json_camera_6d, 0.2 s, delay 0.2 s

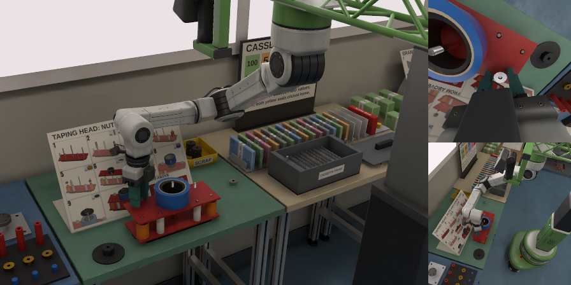R -218 165 1480, -4 89 46, -40 41 -82, 36. Base. Camera 931, 4 -89 -46
{"arm": {"position": [-0.218, 0.165, 1.480], "rotation": [0.917, 0.211, -0.338, -0.397, 0.410, -0.821], "gripper": 0.036}, "base": [0.000, 0.000, 0.000]}

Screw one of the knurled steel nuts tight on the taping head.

{"arm": {"position": [-0.219, 0.164, 1.479], "rotation": [0.849, -0.214, 0.483, 0.527, 0.403, -0.748], "gripper": 0.036}, "base": [0.000, 0.000, 0.000]}
